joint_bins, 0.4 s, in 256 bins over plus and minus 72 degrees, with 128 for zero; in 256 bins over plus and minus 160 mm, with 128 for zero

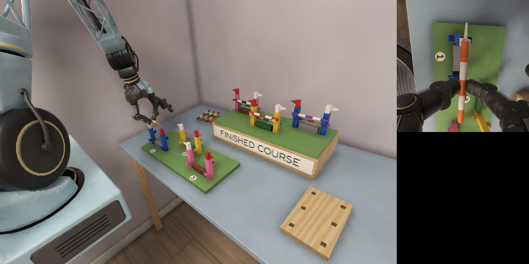R joints -44 23 -4 128 -14 21 54, 486 325 180, 19 1 -98, 98 -1 19, 4, tips 0 -15 175, 30 94 177, 0 12 178, -30 94 176. Torso joints 500. Base. Camera 114 -432 544, 56 66 -50, 72 -69 -12

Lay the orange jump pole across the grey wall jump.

120 142 122 131 125 112 136 0 128 128 128 128 128 128 128 128 128 128 128 128 128 128 128 128
